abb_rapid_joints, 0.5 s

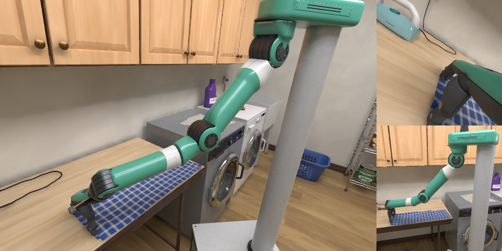R joints -22 35 45 -39 -69 82, 767 144 760, 4 -2 -100, 66 -75 4, 117, tips 22 -8 152, 30 129 153, 6 131 155. Camera 517 780 1393, -17 -92 -35, -99 15 8
MoveAbsJ [-21.5,34.7,44.7,-39.5,-68.7,82.0], vmax, fine, tool0;
g_MoveTo 117.5;
Set_thumb [21.8,-7.7,152.3];
Set_index [29.9,129.4,153.4];
Set_middle [6.0,130.9,154.5];

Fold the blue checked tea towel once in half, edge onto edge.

MoveAbsJ [-22.1,34.6,44.2,-40.4,-68.6,83.0], vmax, fine, tool0;
g_MoveTo 118.5;
Set_thumb [22.8,-8.4,152.4];
Set_index [29.8,129.5,153.3];
Set_middle [6.0,131.3,154.5];
